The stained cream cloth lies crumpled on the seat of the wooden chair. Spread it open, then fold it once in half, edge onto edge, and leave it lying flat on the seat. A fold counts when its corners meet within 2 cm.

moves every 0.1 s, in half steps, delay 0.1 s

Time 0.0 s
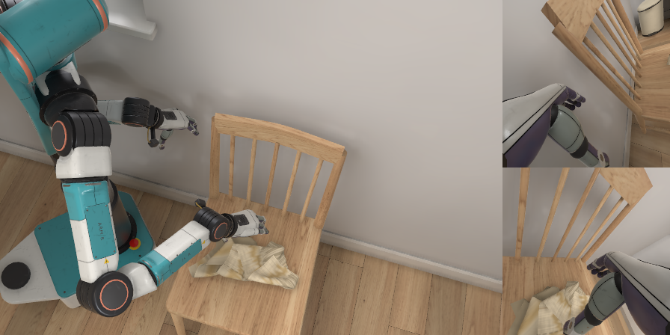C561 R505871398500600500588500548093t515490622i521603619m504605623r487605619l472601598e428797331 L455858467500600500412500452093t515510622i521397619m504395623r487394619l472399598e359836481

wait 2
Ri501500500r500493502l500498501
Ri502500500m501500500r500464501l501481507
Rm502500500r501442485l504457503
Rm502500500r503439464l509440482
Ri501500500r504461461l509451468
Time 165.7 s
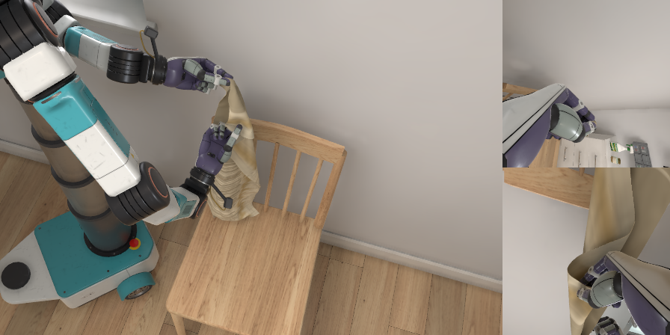C561 R500778427549417526510535593000t516541624i524555621m507552625r491531578l482532570e452736361 L493739432586493450455444430000t517460623i523448620m508451624r492472564l483469556e382755487

Rt499503499i500497499
Ri500496499
Ri500503501
Ri500502501
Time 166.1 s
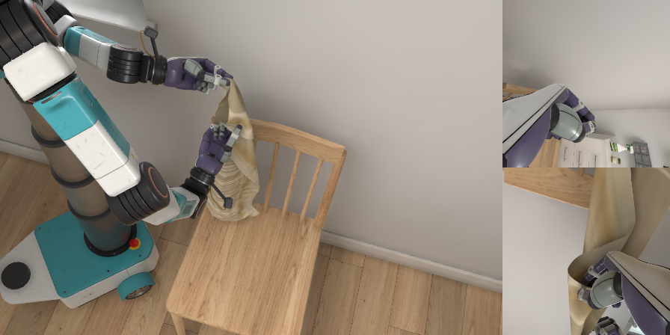C561 R500778427549417526510535593000t516541623i524554621m507551625r491531578l482532570e452736361 L493739432586493450455444430000t517460623i523448620m508451624r492472564l483469556e382755487

Ri500499499
Ri500495499
hold
Ri500504501
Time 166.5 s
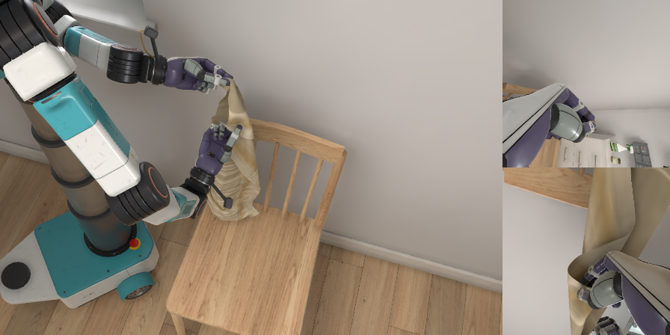C561 R500778427549417526510535593000t516541623i524554621m507551625r491531578l482532570e452736361 L493739432586493450455444430000t517460623i523448620m508451624r492472564l483469556e382755487

Ri500502500
Ri500498499
hold
Ri499504501
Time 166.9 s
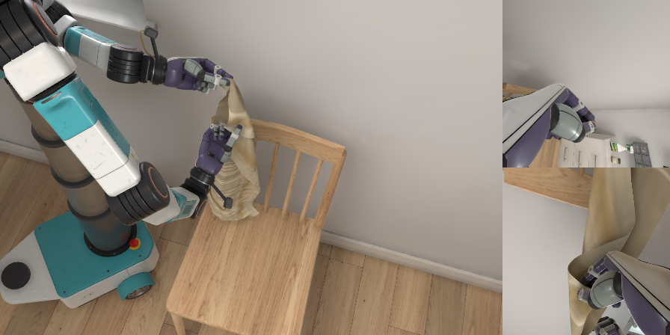C561 R500778427549417526510535593000t516541623i524555621m507551625r491531578l482532570e452736361 L493739432586493450455444430000t517460623i523448620m508451624r492472564l483469556e382755487

hold
hold
hold
Rt500504498i500505501m500496498
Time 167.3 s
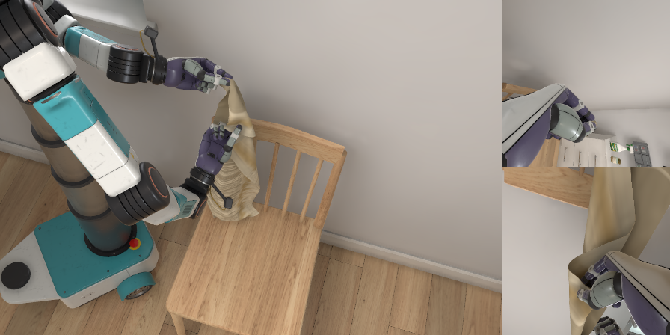C561 R500778427549417526510535593000t516541623i523559622m507551625r491531578l482532570e452736361 L493739432586493450455444430000t517460623i523448620m508451624r492472564l483469556e382755487

Rt500511495i500501500m499492496r500500498l501500499
Rt501518492i499497499m498489494r500499496l501499497
Rt502521490i499493498m498487493l502499496
Rr500499496l502499496
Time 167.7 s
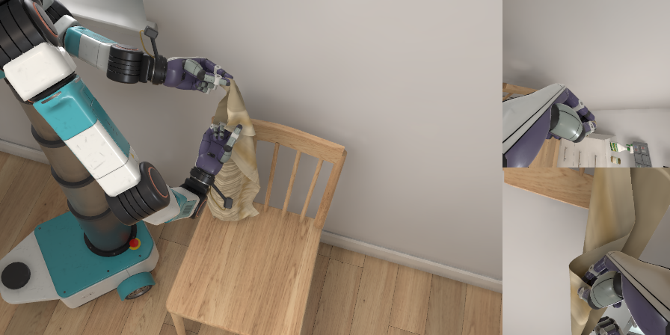C561 R500778427549417526510535593000t517546621i523560622m504549623r491531576l482531568e452736361 L493739432586493450455444430000t517460623i523448620m508451624r492472564l483469556e382755487

Rr500499496l502500496
Rr500499496l501500496
Rr500499496l501499496
Rr500499496l501499496
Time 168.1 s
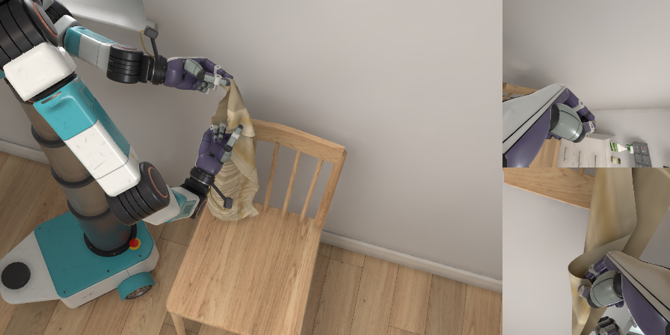C561 R500778427549417526510535593000t519547621i523560622m506548623r492530572l483531563e452736361 L493739432586493450455444430000t517460623i523448620m508451624r492472564l483469556e382755487

Rr500499496
Rr500499496l500500498
Rr500499496
Rr500500496l500501499
Rl500501499
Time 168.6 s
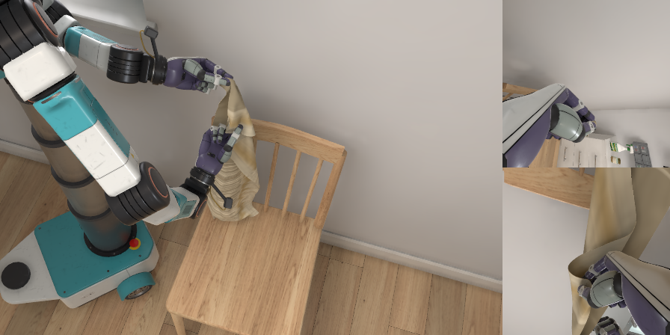C561 R500778427549417526510535593000t519547621i523560622m506548623r492528566l483530558e452736361 L493739432586493450455444430000t517460623i523448620m508451624r492472564l483469556e382755487

Rr500500497l500501499
Rr500500497
hold
Rr500501498
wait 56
R501492484493498500500
R505486467487496498500
R506482458482496498500
